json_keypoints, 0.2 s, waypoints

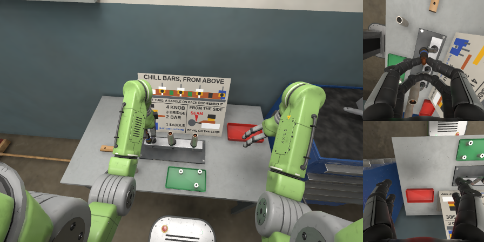R 439 -291 1042, 0 0 -100, 0 100 0, 126, tips 18 -74 147, 18 74 147, -18 74 147, -18 -74 147. L 480 180 981, 0 -1 -100, 97 22 0, 7, tips 19 12 145, 18 -11 145, -18 -4 142, -18 5 142. Base. Head 5 55. Camera 106 6 1627, 57 5 -82, 9 -100 0
{"right": {"points": [439.4, -291.2, 1161.9, 439.2, -364.4, 1041.9, 439.2, -218.3, 1041.8], "thumb": [18.4, -73.8, 146.7], "index": [18.4, 73.7, 146.7], "middle": [-18.4, 73.7, 146.7], "ring": [-18.4, -73.7, 146.7]}, "left": {"points": [480.1, 181.3, 1101.2, 492.9, 183.4, 981.1, 466.8, 177.4, 981.2], "thumb": [18.9, 11.7, 144.8], "index": [18.4, -11.1, 144.8], "middle": [-18.4, -4.3, 142.1], "ring": [-18.4, 5.0, 142.1]}, "base": [0.0, 0.0, 0.000], "head": [0.087, 0.960]}

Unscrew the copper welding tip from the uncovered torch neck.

{"right": {"points": [438.7, -291.3, 1162.1, 438.6, -364.5, 1042.1, 438.6, -218.4, 1042.0]}, "left": {"points": [482.1, 181.6, 1101.5, 491.1, 185.1, 981.5, 472.6, 177.5, 981.5], "thumb": [18.9, -18.2, 126.5], "index": [18.4, 30.7, 114.4], "middle": [-18.4, 28.5, 117.3], "ring": [-18.4, -27.8, 117.4]}, "base": [0.0, 0.1, 0.000], "head": [0.089, 0.960]}
